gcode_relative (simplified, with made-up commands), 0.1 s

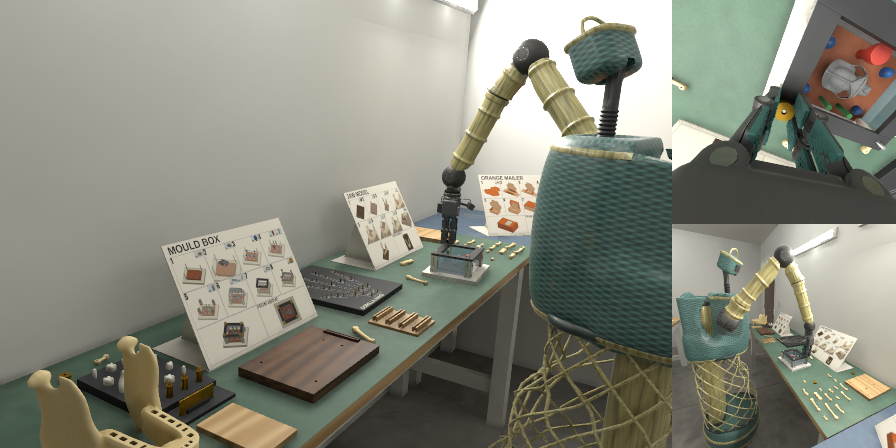R 634 -291 967, 0 0 -100, -34 94 0, 21. Base. Camera -396 1608 1487, 62 -75 -22, -76 -65 4

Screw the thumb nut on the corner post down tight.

G91 G1 X0.0 Y0.5 Z0.0 A0.0 B0.0 C0.4 S0.0
